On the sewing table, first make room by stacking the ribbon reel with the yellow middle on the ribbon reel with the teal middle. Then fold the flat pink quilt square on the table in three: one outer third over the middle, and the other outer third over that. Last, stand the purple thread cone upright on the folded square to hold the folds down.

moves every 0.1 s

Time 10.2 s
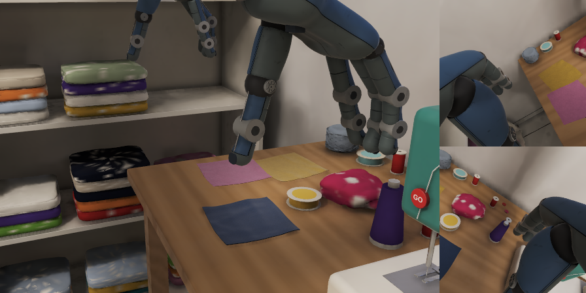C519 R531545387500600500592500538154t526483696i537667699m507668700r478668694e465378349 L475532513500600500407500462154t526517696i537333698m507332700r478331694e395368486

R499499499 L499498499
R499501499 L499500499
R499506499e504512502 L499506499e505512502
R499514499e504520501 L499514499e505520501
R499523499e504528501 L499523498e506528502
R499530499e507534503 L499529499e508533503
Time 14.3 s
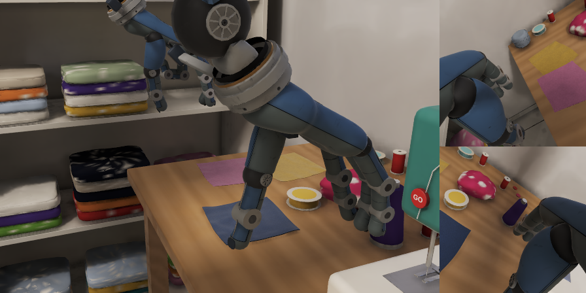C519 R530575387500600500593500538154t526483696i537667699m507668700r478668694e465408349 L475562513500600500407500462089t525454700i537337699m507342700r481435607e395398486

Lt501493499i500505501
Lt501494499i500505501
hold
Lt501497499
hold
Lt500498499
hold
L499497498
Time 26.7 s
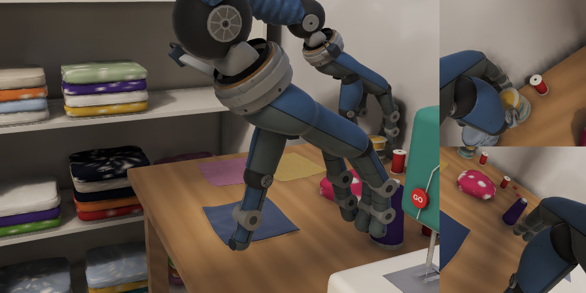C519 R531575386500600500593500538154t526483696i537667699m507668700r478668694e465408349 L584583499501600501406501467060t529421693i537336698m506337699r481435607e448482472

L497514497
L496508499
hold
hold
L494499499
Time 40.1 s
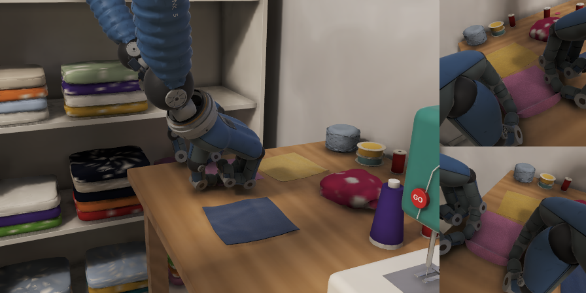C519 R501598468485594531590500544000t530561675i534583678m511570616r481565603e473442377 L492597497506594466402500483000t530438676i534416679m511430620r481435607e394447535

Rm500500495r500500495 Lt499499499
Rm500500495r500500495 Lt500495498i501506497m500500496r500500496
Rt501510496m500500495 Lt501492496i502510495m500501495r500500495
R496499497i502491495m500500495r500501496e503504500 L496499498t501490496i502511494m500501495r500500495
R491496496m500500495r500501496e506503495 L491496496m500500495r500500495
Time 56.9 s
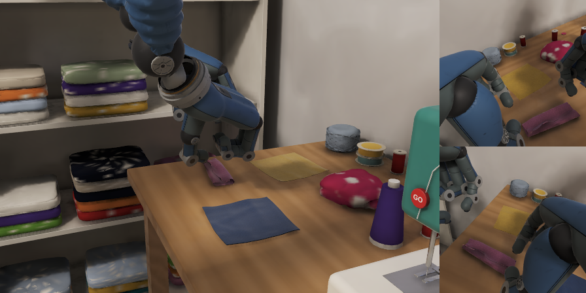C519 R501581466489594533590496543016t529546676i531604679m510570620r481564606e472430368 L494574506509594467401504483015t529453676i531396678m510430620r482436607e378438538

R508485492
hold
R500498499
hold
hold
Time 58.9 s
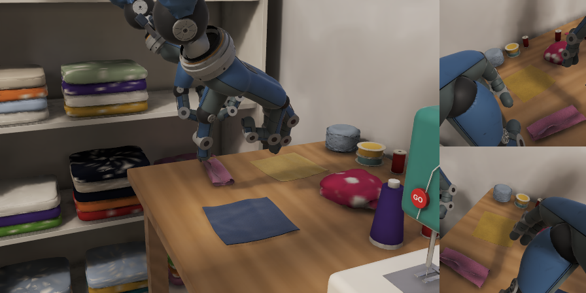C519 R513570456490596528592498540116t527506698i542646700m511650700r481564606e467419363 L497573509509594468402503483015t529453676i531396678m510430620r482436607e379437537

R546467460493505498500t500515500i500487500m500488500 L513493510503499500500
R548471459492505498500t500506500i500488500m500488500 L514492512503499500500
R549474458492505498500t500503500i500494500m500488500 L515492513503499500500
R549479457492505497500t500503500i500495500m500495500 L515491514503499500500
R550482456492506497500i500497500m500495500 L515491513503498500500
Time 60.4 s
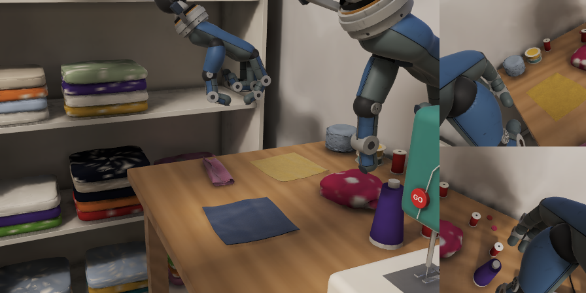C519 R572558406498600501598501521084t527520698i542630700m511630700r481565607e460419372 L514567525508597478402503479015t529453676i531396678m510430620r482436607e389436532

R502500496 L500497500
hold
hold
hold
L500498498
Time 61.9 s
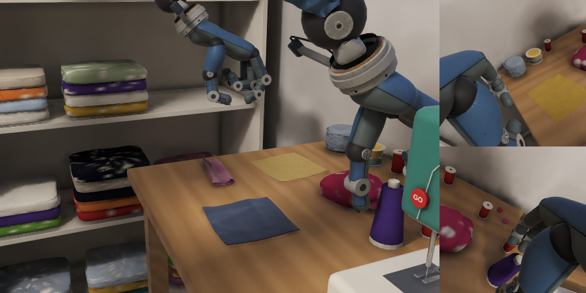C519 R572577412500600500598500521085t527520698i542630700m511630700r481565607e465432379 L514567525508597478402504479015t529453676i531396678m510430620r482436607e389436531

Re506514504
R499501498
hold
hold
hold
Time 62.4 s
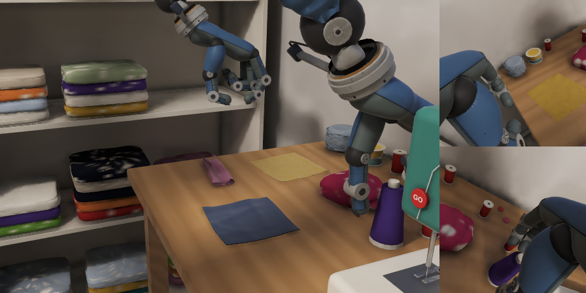C519 R572578411500600500598500521085t527520698i542630700m511630700r481565607e467433378 L514567525508597478402504479015t529453676i531396678m510430620r482436607e389436532

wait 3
R499498498
hold
hold
Rt500509500i500492500m500492500
Rt500512500i500488500m500488500
Rt500512500i500488500m500488500
Rt500510500i500488500m500488500
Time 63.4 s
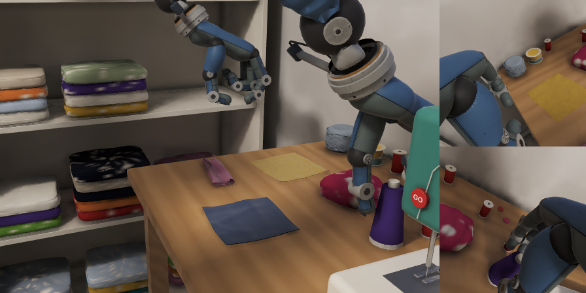C519 R572578411500600500598500521060t527532698i542618700m511617700r481565607e467433378 L514567525508597478402504479015t529453676i531396678m510430620r482436607e389436532

Rt500509500i500488500m500488500
Rt500509500i500488500m500488500
Rt500509500i500488500m500488500
Rt500510500i500488500m500488500
Rt500501500i500495500m500495500
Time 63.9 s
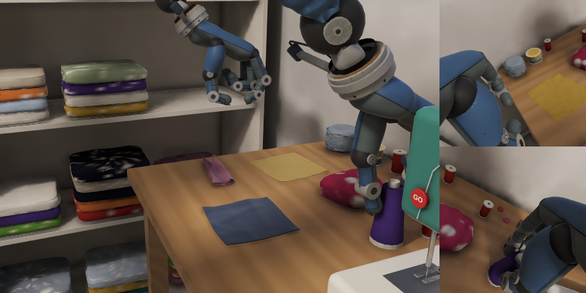C519 R572578412500600500598500521032t527542699i542600700m511600701r481565607e467433378 L514567525508597478402504479015t529453676i531396678m510430620r482436607e389436532

Rt500501499i500500499m500499499
Rt500507498i499499499m500498498r500500497
Rt501511498i499497499m500497498r500500495
Rt501511498i499496499m500495498r500500495
Rt501511498i499494499m500494498r500500495
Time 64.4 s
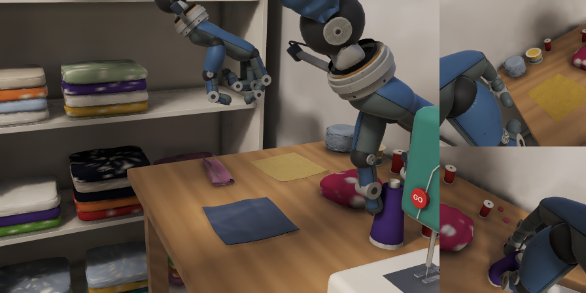C519 R572578411500600500598500521031t527543698i542600700m511601700r481565601e467433378 L514567525508597478402504479015t529453676i531396678m510430620r482436607e389436532

Rm500493498r500500495
Rt501511498r500501495
Rr500501496
Rr500501496
Rr500501496
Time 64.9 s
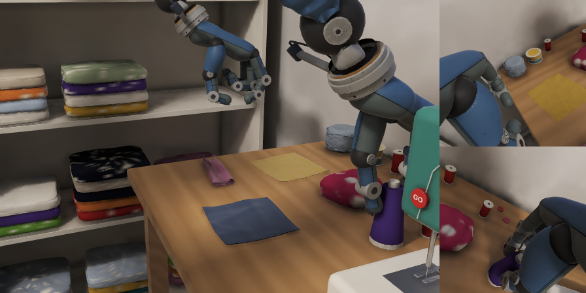C519 R572578411500600500598500521031t527543698i541600700m511600700r481566594e467433378 L514567525508597478402504479015t529453676i531396678m510430620r482436607e389436532

hold
R499497498r500502497
R499486498
R499473499
R497456501
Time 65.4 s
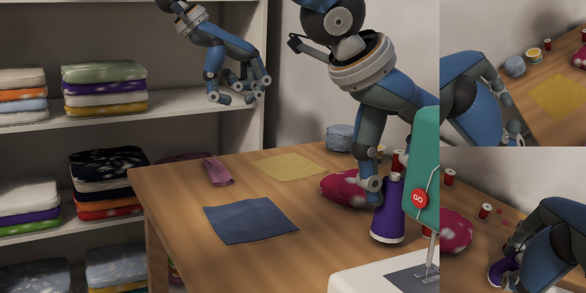C519 R572573412501600500598499521031t527543698i541600700m511600700r481568590e465431378 L514567525508597478402504479015t529453676i531396678m510430620r482436607e389436532

R492447505
R481451515500497501500
R471463527499493501500
R461480536499490501500
R456493542499489501500e485494507
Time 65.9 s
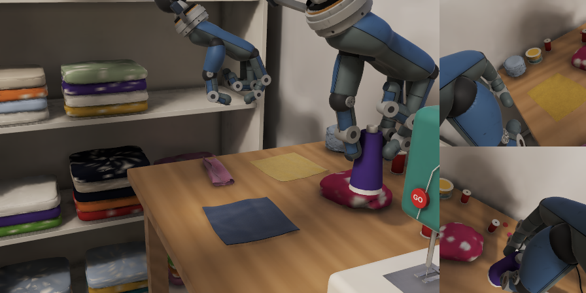C519 R562558422501600500596500529031t527543698i541600700m511600700r481568590e452421381 L514567525508597478402504479015t529453676i531396678m510430620r482436607e389436532

R454499543500489501500
R454500544501488501500e494497502
R456501541501489501500e497498501
R459500539501490501500e500500500
R462500536501491501500e502501500
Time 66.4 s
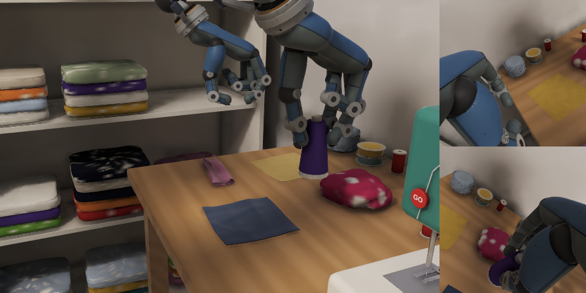C519 R544559439501600499590500543031t527543698i541600700m511600700r481568590e446417382 L514567525508597478402504479015t529453676i531396678m510430620r482436607e389436531

R465500534501491501500e504502500
R467499532501492501500e506503499
R468500531501492502500e507504499
R467500532501492502500e508505498
R466500533501491501500e509505498
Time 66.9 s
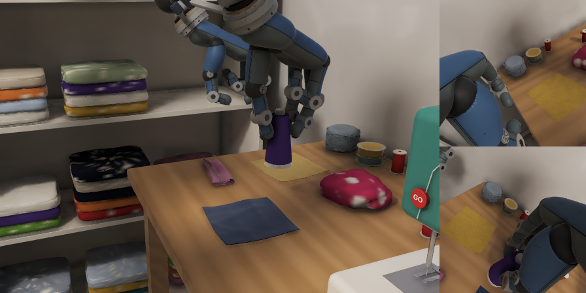C519 R530559454500600499584500553031t527543698i541600700m511600700r481568590e443416383 L514567525508597478402504479015t529453676i531396678m510430620r482436607e389436531

R463500536501491501500e509506499
R459500540501490500500e511507500
R456500542501490501500e512508500
R455500542501489500500e514510500
R459500538501490501500
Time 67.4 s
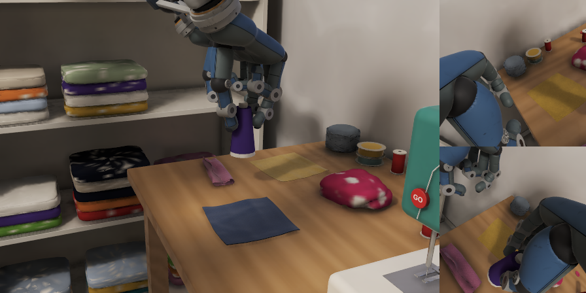C519 R513560471501600499576500565031t527543698i541600700m511600700r481568590e442416384 L514567525508597478402504479015t529453676i531396678m510430620r482436607e389436531

R467500531501492501500
R478499520501495501500e518510498
R488499509501497501500
hold
hold
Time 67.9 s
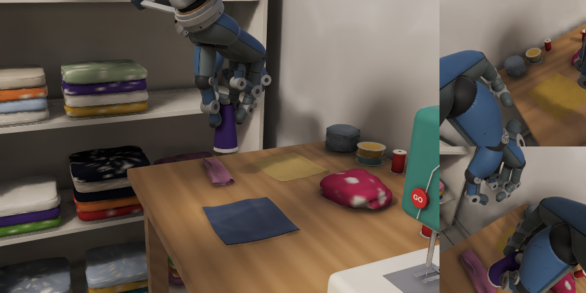C519 R506561478500600499572501569031t527543698i541600700m511600700r481568590e443417385 L514567525508597478402504479015t529453676i531396678m510430620r482436607e390436531

hold
hold
hold
R498498499
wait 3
R500507509502500500500e518518503
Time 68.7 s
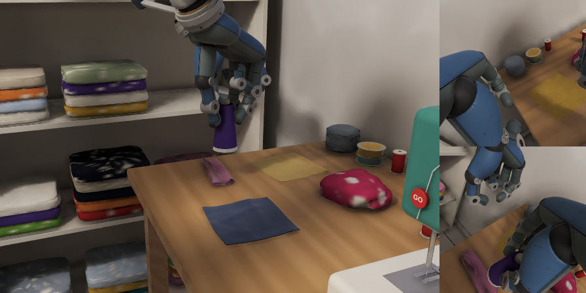C519 R506561478500600500572501569031t527543698i541600700m511600700r481568590e444417384 L514567525508597478402504479015t529453676i531396678m510430620r482436607e390436531

R501516518504500499500e525528506
R501527521504500499500e531536508
R499532517504500499500e529536508
R494529509e523530507
R488524501e519523503
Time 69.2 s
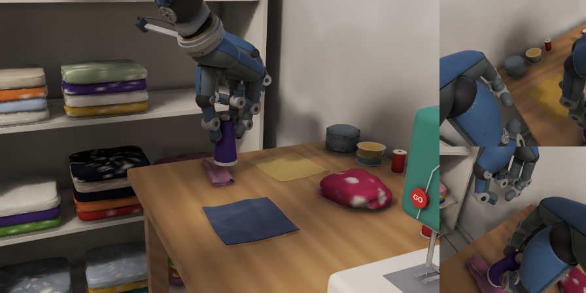C519 R505572486500600503572498569031t527543698i541600700m511600700r481568590e452427386 L514567525508597478402504479015t529453676i531396678m510430620r482436607e390436531

R485515497e517517499
R484510495e518514496
R488508496e517513496
R491508496e515514498
R495506497e511513500
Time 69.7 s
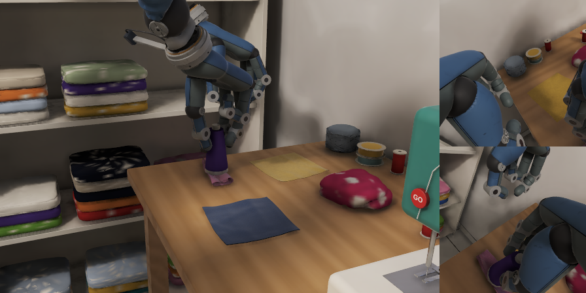C519 R501577485501600504572496569031t527543698i541600700m511600700r481568590e458431384 L514567525508597478402504479015t529453676i531396678m510430620r482436607e389436531

hold
hold
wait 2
Rt501506499i500497499m500497499
Rt501500500i500499500m500499500
Rt500499500i500502500m500502500
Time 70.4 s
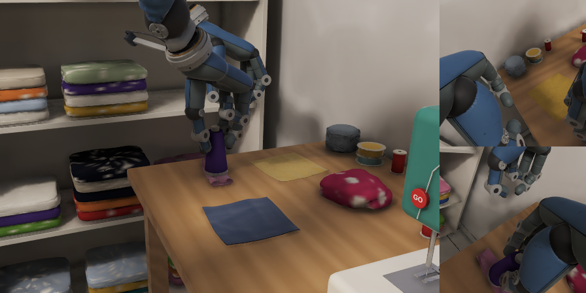C519 R500577485501600504572497570033t527542698i542600700m511600700r481568590e460431383 L514567525508597478402504479015t529453676i531396678m510430620r482436607e389436531

Rt500497500i500503500m500503500
Rt500497500i500504500m500504500
Rt500493500i500510500m500510500r500499504
Rt500487500i500517500m500517500r500498508
Rt500481500i500522500m500522500r500498508
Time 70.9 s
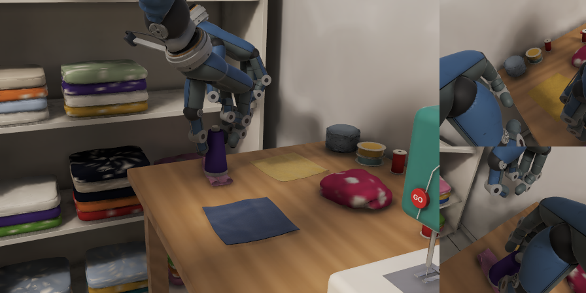C519 R500577485501600504572497570060t527531698i542616700m511616700r481566596e460431383 L514567525508597478402504479015t529453676i531396678m510430620r482436607e389436531

Rt500487500r500499509
Rt500494499m500508499r500498508
Rr500499506
hold
hold
Rr500500501
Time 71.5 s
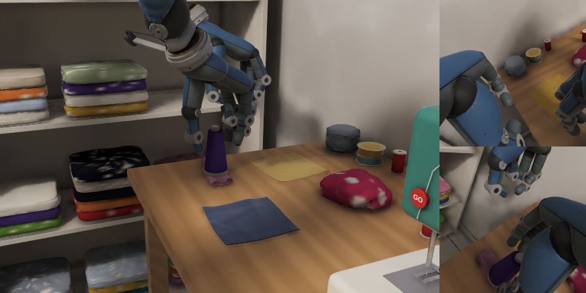C519 R500577485501600504572497570081t527522697i542627700m511628699r481565606e460431383 L514567525508597478402504479015t529453676i531396678m510430620r482436607e389436531

R499494498e503504500
R499485498e508501493
R499472498e514496483
R499459497e520493474
R497449494e525490464
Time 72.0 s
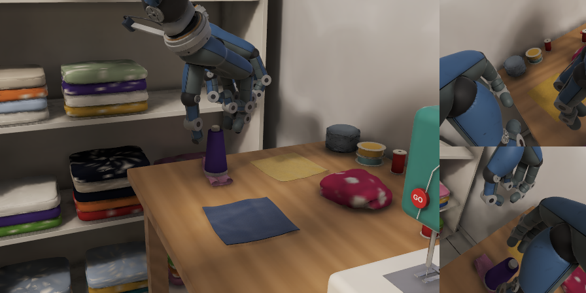C519 R500568485501600505572496569081t527521697i542627700m511628699r481565607e463428378 L514567525508597478402504479015t529453676i531396678m510430620r482436607e389436531

R495442488e520483462
R491442477e510474461
R486448465e501468461
R482458458e496467462
R481467457e489468469
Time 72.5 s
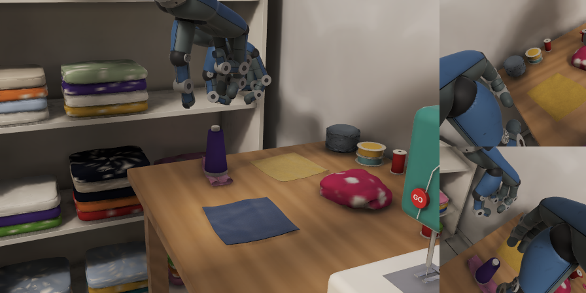C519 R496547474502600506572495569081t527521697i542628700m511628699r481565607e464414361 L514567525508597478402503479015t529453676i531396678m510430620r482436607e389436531

R485477466e490477479
R492487479e495490490
hold
hold
hold
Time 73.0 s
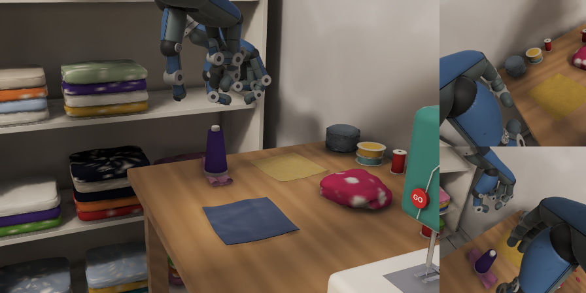C519 R493542468501600505572496569081t527521697i542628700m511628699r481565607e460407354 L514567525508597478402504479015t529453676i531396678m510430620r482436607e389436531

hold
hold
hold
hold
R500499497
hold
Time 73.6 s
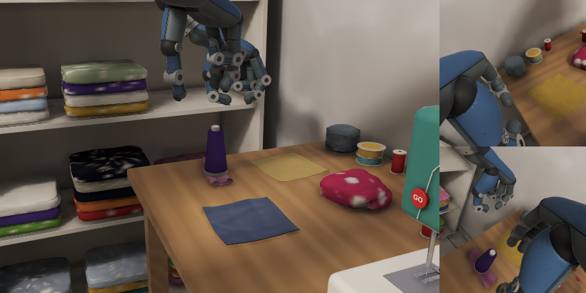C519 R493542467501600504572497570081t527521697i542628700m511628699r481565607e460407354 L514567525508597478402504479015t529453676i531396678m510430620r482436607e389436531

hold
R499498498
hold
hold
hold
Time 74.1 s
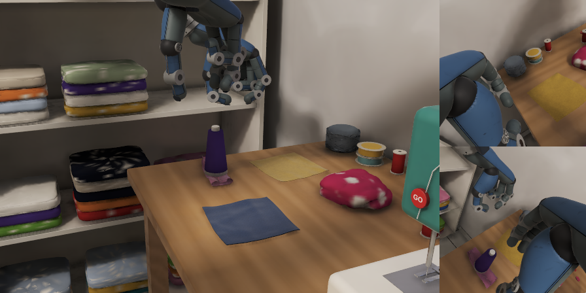C519 R493542467501600504572497570081t527521697i542628700m511628699r481565607e460407354 L514567525508597478402504479015t529453676i531396678m510430620r482436607e389436531

hold
hold
hold
hold
hold
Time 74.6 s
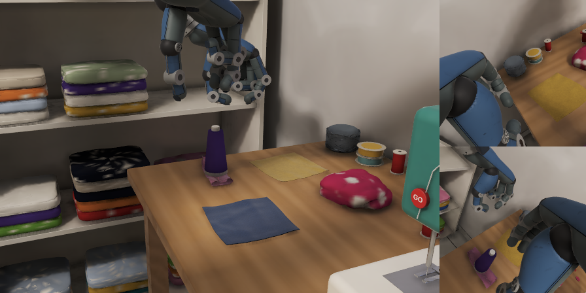C519 R493542467501600504572497570081t527521697i542628700m511628699r481565607e460407354 L514567525508597478402504479015t529453676i531396678m510430620r482436607e389436531

done
